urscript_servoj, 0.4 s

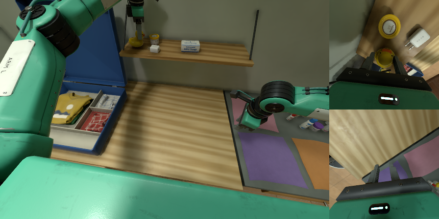R joints 106 62 -113 133 80 -75 4, 455 -265 191, 18 0 -98, 91 -38 16, 30. L joints 105 20 -89 46 88 -101 -44, 795 245 399, 10 11 -99, -93 -36 -13, 55. Torso joints 642. Base. Head 9 52. Camera 131 10 646, 61 9 -79, 15 -99 0
servoj([1.8587, 1.0896, -1.9783, 2.3225, 1.3902, -1.3099, 0.0621]) # right
rq_move(187) # right
servoj([1.8244, 0.3478, -1.5529, 0.8010, 1.5293, -1.7679, -0.7627]) # left
rq_move(127) # left
set_torso([0.642])
set_base([0.000, 0.000, 0.0000])
set_head([0.1517, 0.8995])

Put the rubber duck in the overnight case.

servoj([1.8246, 0.3499, -1.5534, 0.8063, 1.5247, -1.7630, -0.7601]) # left
rq_move(140) # left
set_head([0.1490, 0.8991])
